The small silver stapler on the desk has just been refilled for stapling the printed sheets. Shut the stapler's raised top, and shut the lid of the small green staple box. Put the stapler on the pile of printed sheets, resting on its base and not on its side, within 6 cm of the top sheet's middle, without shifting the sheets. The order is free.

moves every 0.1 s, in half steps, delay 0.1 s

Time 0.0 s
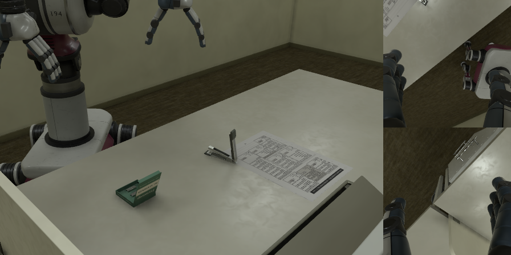C527 R397583471499600500600501501126t500425645i523574647m500574647r477574647e335497512 L488572514500600501400500499126t500576645i523426647m500426647r477426647e420478535

hold
L502500496
L507502484502496499500
L517506461503492495500e514510479
L525510433504488492500e522514470
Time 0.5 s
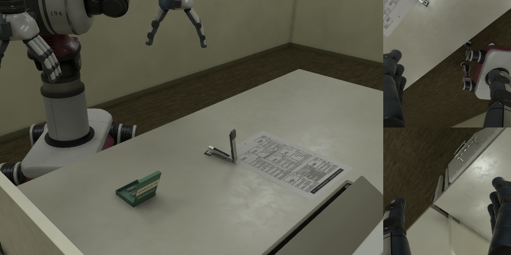C527 R397583471500600500600500501126t500425645i523574647m500574647r477574647e335497512 L490573510502600502400502497126t500576645i523426647m500426647r477426647e421480532

L531518405501484489500e529522456
L530528378500478487500e534530444
L524538355496474488500e544540436
L513548335488470489500e545548435
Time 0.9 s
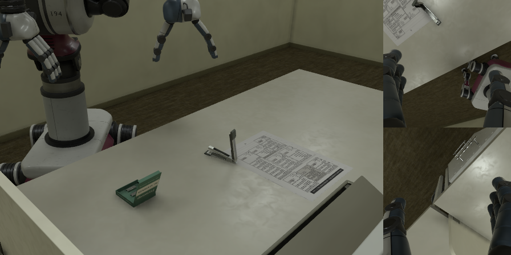C527 R397583471500600500600500501126t500425645i523574647m500574647r477574647e335497512 L496578486509600504402510482126t500576645i523426647m500426647r477426647e429486521

L499558328484468493500e549554437
L487562325477464498500e550560438
L475562332474462503500e548562445
L469558345472460507500e545562453
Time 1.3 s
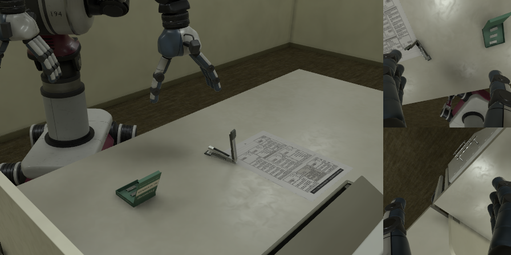C527 R397583471500600500600500501126t500425645i523574647m500574647r477574647e335497512 L494590450512599495410508456126t500576645i523426647m500426647r477426647e439499507

Re500500500 L469550363470462511500e541558462
L471540385472466513500e536550471
L475530412476470512500e529540479
L482520437482476509500e526530484
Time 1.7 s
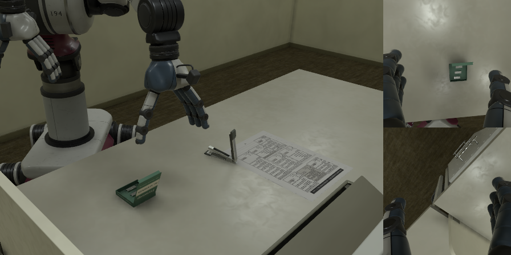C527 R397583471500600500600500501126t500425645i523574647m500574647r477574647e335496512 L488599427507598481423494437126t500576645i523426647m500426647r477426647e445509501

L490512459488486507500
L496504483493494503500
hold
hold
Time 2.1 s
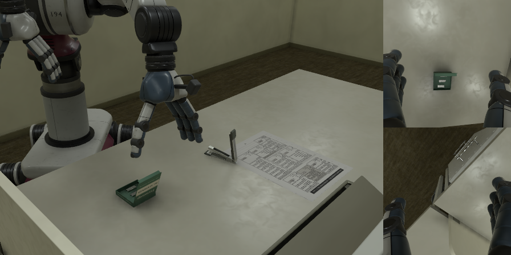C527 R397583471499600500600501501126t500425645i523574647m500574647r477574647e335497512 L487601420505597475429486430126t500576645i523426647m500426647r477426647e448514499

L499500498
hold
L500504497t500493500i500507500m500507500r500507500
L501516494t500488500i500512500m500512500r500512500
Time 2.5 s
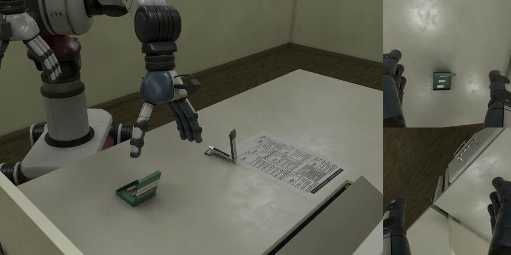C527 R397583471499600500600501501126t500425645i523574647m500574647r477574647e335497512 L486601419505597475429486431126t500574645i523427647m500427647r477427647e448514499

L500532487t500488500i500512500m500512500r500512500
L496542480t500490500i500511500m500511500r500511500
L495546478t500493500i500511500m500511500r500511500
L495546478t500494500i500511500m500511500r500511500
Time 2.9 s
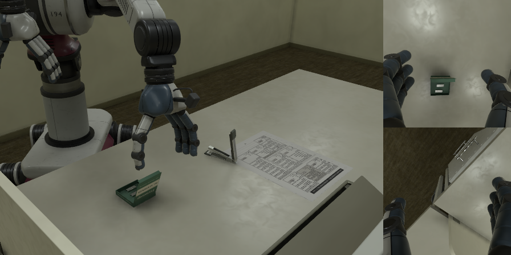C527 R397583471499600500600501501126t500425645i523574647m500574647r477574647e335497512 L486608416505597475429486431104t500562646i523441647m500441647r477441647e449519496

L496546483t500494500i500511500m500511500r500511500
L498546488500500500500t500493499i500511500m500511500r500511500
L499546493t500492499i500511500m500511500r500511500
L499544496t500492500i500511500m500511500r500511500
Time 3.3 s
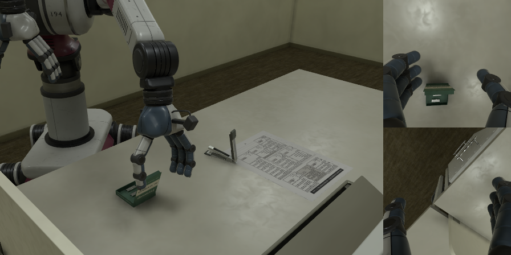C527 R397583471500600500600500501126t500425645i523574647m500574647r477574647e335497512 L485619413505597476429486431081t500554645i523456647m500456647r477456647e450529492

L499540498t500491500i500512500m500512500r500512500
L502532499t500490500i500512500m500512500r500512500
L497522505t500490500i500512500m500512500r500512500
L480510524t500490500i500513500m500513500r500513500
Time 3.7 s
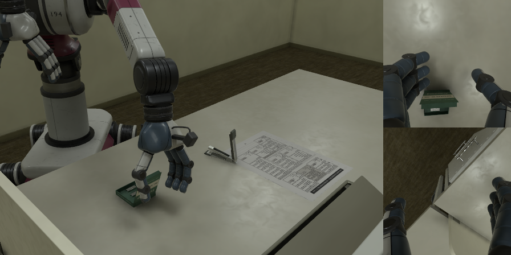C527 R397583471499600500600501501126t500425645i523574647m500574647r477574647e335497512 L485626413505597475429486431058t500545645i523469647m500469647r477469647e451534491

L465500539t500489500i500513500m500513500r500513500
L456494544t500488500i500512500m500512500r500512500
L453498543t500488500i500506500m500506500r500506500
L451504545t500488499i500504499m500504499r500504499
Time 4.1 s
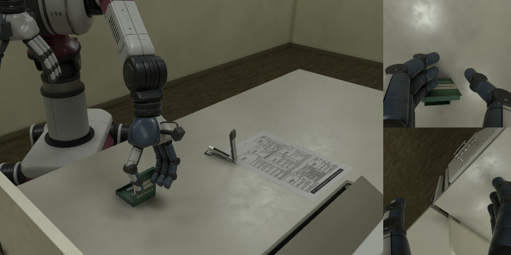C527 R397583471499600500600501501126t500425645i523574647m500574647r477574647e335497512 L477626422505597475429486431033t500533645i523482647m500482647r477482647e445523494

L454514545t500487500
L459530538t500492499
L468540531t500492498i500505499m500505499r500505499
L479540522t500495499i500501500m500501500r500501500
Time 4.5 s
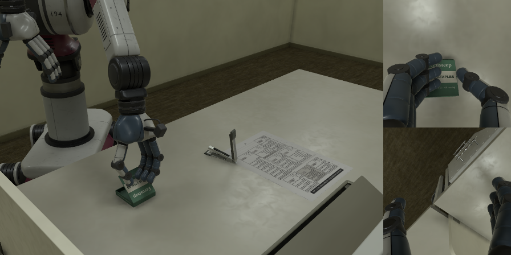C527 R397583471499600500600501501126t500425645i523574647m500574647r477574647e335497512 L468631430505597475429486431020t500522645i523484646m500484646r477484646e440519495

L489530514t500492498i500503499m500503499r500503499
L495522509t500500501i500498501m500498501r500498501
L498514504t500498500i500501500m500501500r500501500
L500510500t500492497i500504499m500504499r500504499
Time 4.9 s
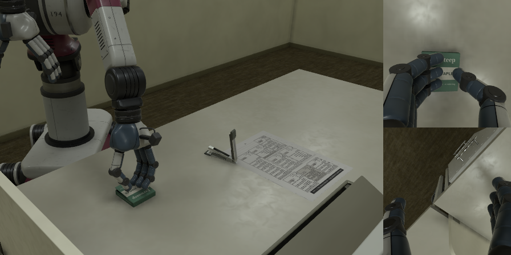C527 R397583471499600500600501501126t500425645i523574647m500574647r477574647e335497512 L467636432505597475429486431015t500518644i523486646m500486646r477486646e441520495

L500500500t500500501i500499500m500499500r500499500
L502484499t500501501
L503462497
L505434496
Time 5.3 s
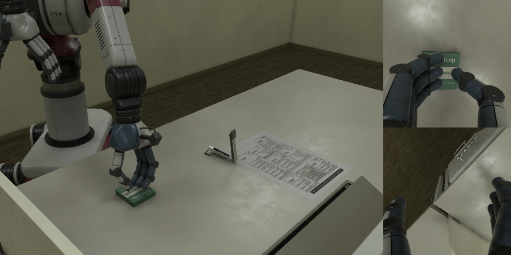C527 R397583471499600500600501501126t500425645i523574647m500574647r477574647e335497512 L467634432505597475429486431013t500516644i523486646m500486646r477486646e441520495

L505430496
L502458499
L502488499
hold
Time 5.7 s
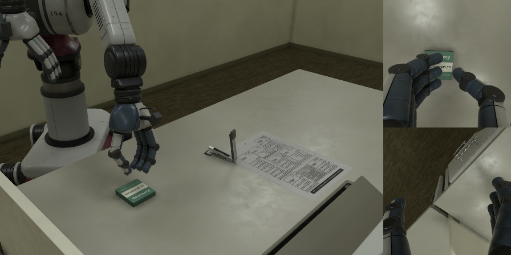C527 R397583471500600500600500501126t500425645i523574647m500574647r477574647e335497512 L467624431505597475429486431015t500517645i523485646m500485646r477485646e439513498

hold
hold
Lt500506502i500490503m500494502r500490503
Lt500520505i500473505m500477505r500473505
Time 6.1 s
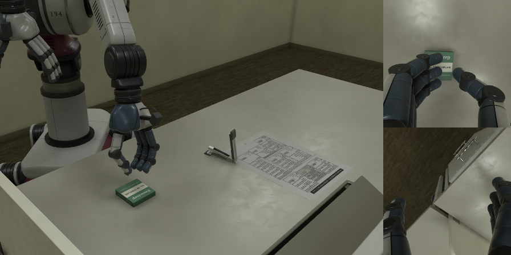C527 R397583471499600500600501501126t500425645i523574647m500574647r477574647e335497512 L467623431505597475429486431015t500518645i523485646m500485646r477485646e439513498

Lt500542505i500434496m500458504r500434496
Lt500550500i500427485m500453500r500427485
Li500441479m500461496r500441479
Lt500524495m500477495
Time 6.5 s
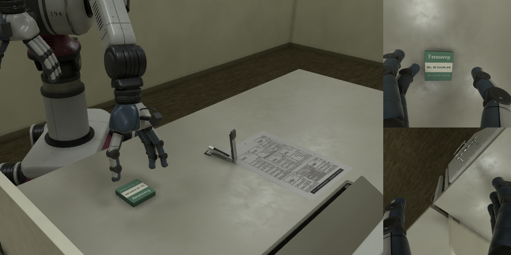C527 R397583471499600500600501501126t500425645i523574647m500574647r477574647e335497512 L467624431505597475429486431096t500556650i523418644m500442651r477418644e439513498

Lt500515495i500488491r500488491
Li500493494r500493494
Lt500502498m500501499
L509490508503498500500t500491499m500510500
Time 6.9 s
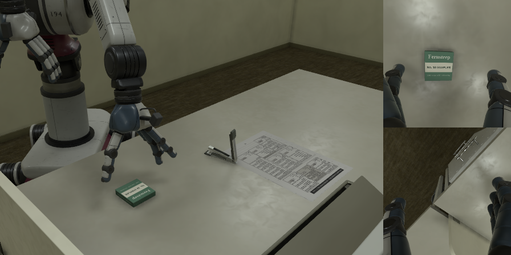C527 R397583471499600500600501501126t500425645i523574647m500574647r477574647e335497512 L467624431505597475429486431126t500575645i523398630m500427647r477398630e439513498

L524478520504496502500t500489500m500511500
L544460532507494502500t500489500m500511500
L561450540508494501500t500491499m500510499
L570454549511492501500t500493499m500511499
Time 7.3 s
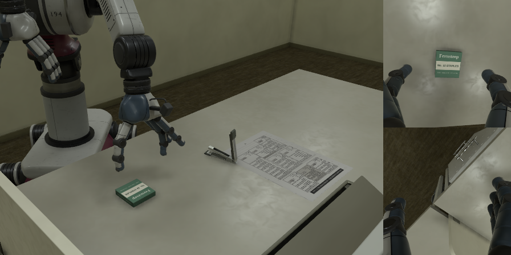C527 R397583471499600500600501501126t500425645i523574647m500574647r477574647e335497512 L474618436505598479432488428106t500563646i523397629m500439647r477397629e441510500

L575466555513490503500t500494500m500511500
L583482554513492503500t500494500m500511500
L584494550511492501500t500493500m500506500
L586504552513492500500t500492500m500504500
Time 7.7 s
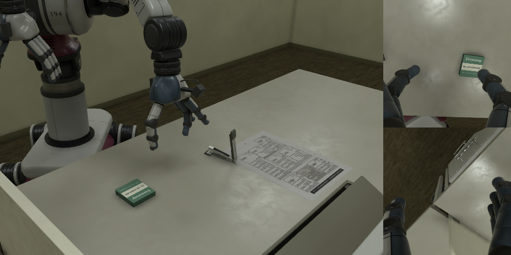C527 R397583471500600500600500501126t500425645i523574647m500574647r477574647e335497512 L490611447504599487436493423087t500556645i523397629m500452647r477397629e448504504

L585506557514492501500t500491500m500502500
L585504560513492503500t500498500i500501500m500509500r500501500
L584500558511492501500t500502500i500500499m500501500r500501500
L584500556511490501500t500498500i500500499r500500499
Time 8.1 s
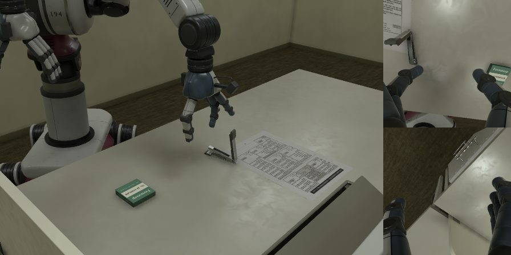C527 R397583471500600500600500501126t500425645i523574647m500574647r477574647e335497512 L510612461503600497442499419075t500551645i523399630m500458647r477399630e461507506

L587500553511490501500t500496499i500499499r500499499
L575502545508492501500i500500501r500499500
L556502534507496499500t500497500r500500501
L532500520504498499500t500499500i500500501r500500501
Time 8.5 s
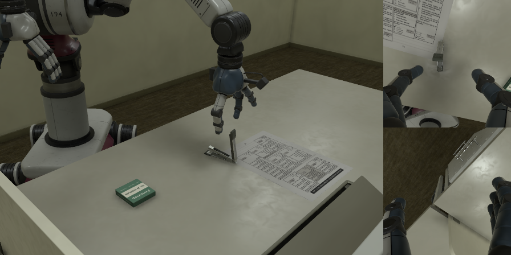C527 R397583471500600500600500501126t500425645i523574647m500574647r477574647e335497512 L526612471502600504446504416074t500547645i523397629m500455647r477397629e470511508

hold
hold
Li500499499r500499499
Li500498498
hold
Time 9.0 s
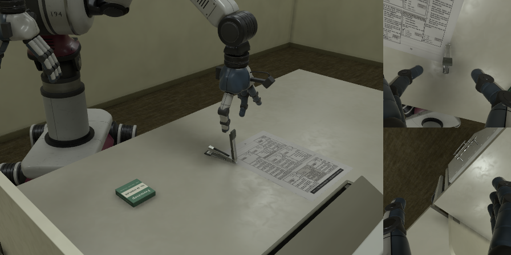C527 R397583471499600500600501501126t500425645i523574647m500574647r477574647e335497512 L527612472502600504447505416074t500547645i523399631m500455647r477399631e471511508

L500502500t500498500m500503500
L500514500t500490500i500498498m500511500
L500528500501502502500t500488500m500512500
L501540502t500488500m500512500
L500548503500502500500t500488500i500498498m500512500
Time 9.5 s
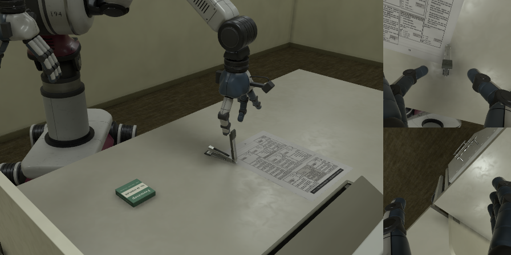C527 R397583471500600500600500501126t500425645i523574647m500574647r477574647e335497512 L527616472502600505446505416057t500539645i523399631m500465647r477399631e472513507

L501550502t500488500m500512500
L501548502t500488500m500512500
L503540500t500488500m500512500
L501530502t500488500m500512500
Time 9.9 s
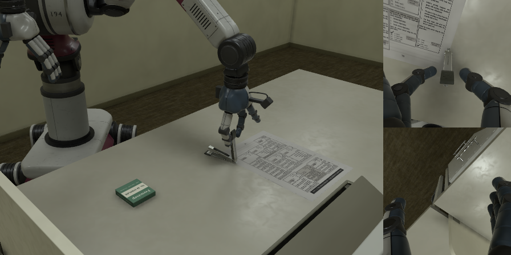C527 R397583471500600500600500501126t500425645i523574647m500574647r477574647e335497512 L527626472502600505445505416031t500527645i523400632m500478647r477399631e474519505

L503518503t500488500m500505500
Lt500494500m500505500
Lm500501500
Lt500496498i500498498m500509497r500499499
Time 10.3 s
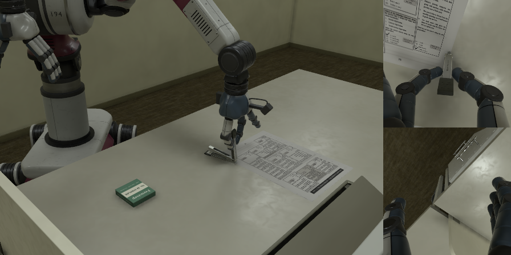C527 R397583471499600500600501501126t500425645i523574647m500574647r477574647e335497512 L528630473502600505445505416012t500516645i523400632m500486647r477399631e476521505

Lt500490496i500501501m500517493r500502502
L497500500t500484492i500504503m500526487r500505504
L493502503t500476487i500505504m500535478r500506505
L486504509t500475486i500506505m500536477r500507505
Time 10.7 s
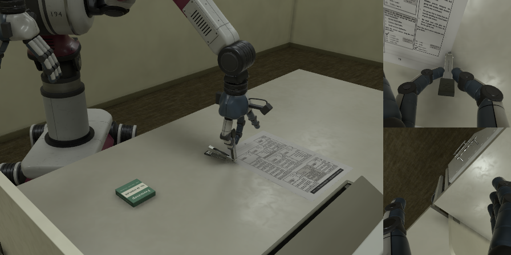C527 R397583471499600500600501501126t500425645i523574647m500574647r477574647e335497512 L527630473502600505445505416007t500514644i523404635m500489646r477403634e475521505

L480506514i500507505r500506505
L477510516r500506504
L477516516t500476488r500507504
L479522515r500505503
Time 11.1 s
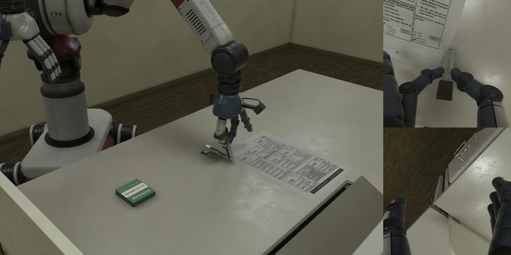C527 R397583471500600500600500501126t500425645i523574647m500574647r477574647e335497512 L523631476502600505445505416007t500513643i523413642m500489646r477411640e473518505

L483524514t500477488m500537476r500505503
L486524511i500497498r500506503
L491520508
L495516504
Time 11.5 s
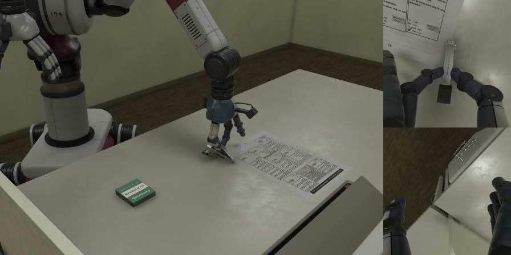C527 R397583471499600500600501501126t500425645i523574647m500574647r477574647e335497512 L520636478502600505445505416007t500513643i523414642m500489646r477418643e473519504

L498512504r500504502
L498510504
L498506501
L498498501497500497500
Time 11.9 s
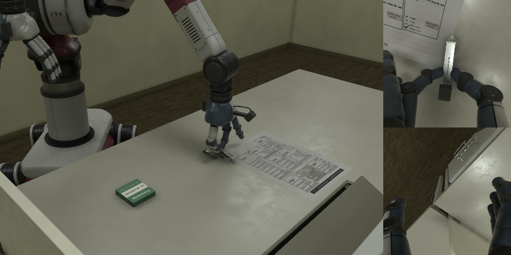C527 R397583471499600500600501501126t500425645i523574647m500574647r477574647e335497512 L519638479502600505445505416007t500513643i523414642m500489646r477421645e473520504

L500484503494500489500
L507466502490500485500
L526448500490500485500
L534448498493500488500
